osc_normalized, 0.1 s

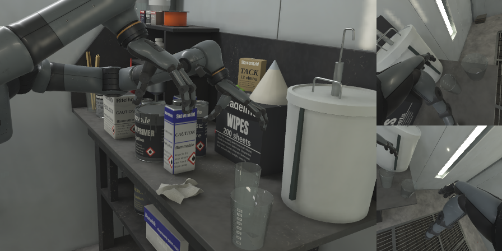R 595 38 401, 0 0 -100, 100 0 0, 96, tips 17 -13 122, 29 106 124, 6 107 125, -18 107 121. L 705 332 270, -4 -9 -100, -100 -6 5, 96, tips 17 36 107, 32 -130 106, 6 -131 107, -21 -131 104. Camera 857 -715 598, -25 92 -30, 96 27 3

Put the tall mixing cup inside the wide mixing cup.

[0.000, 0.000, 0.000, 0.000, 0.000, 0.000, -1.00, 0.000, 0.000, 0.000, 0.000, 0.000, 0.000, 0.000, 0.000, 0.000, 0.000, 0.000, 0.000, 0.031, -0.036, 0.010, 0.034, -0.008, -0.006, -1.00, 0.000, 0.000, 0.000, 0.000, 0.000, 0.000, 0.000, 0.000, 0.000, 0.000, 0.000, 0.000]
